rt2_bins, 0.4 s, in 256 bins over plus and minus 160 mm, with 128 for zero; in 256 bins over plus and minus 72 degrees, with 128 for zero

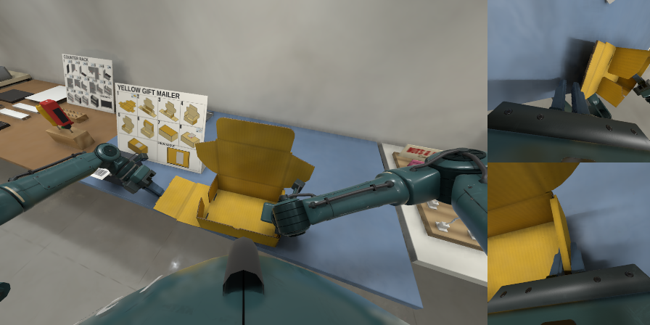R 377 -111 35, 46 -8 -88, -25 -97 -4, 9. L 458 278 29, -16 -63 -76, -18 -74 65, 12. Base. Head 0 45. Camera 111 0 539, 71 0 -71, 0 -100 0

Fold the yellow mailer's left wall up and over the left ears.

0 128 129 127 124 130 128 255 122 104 146 103 134 128 156 128 128 128 128 128
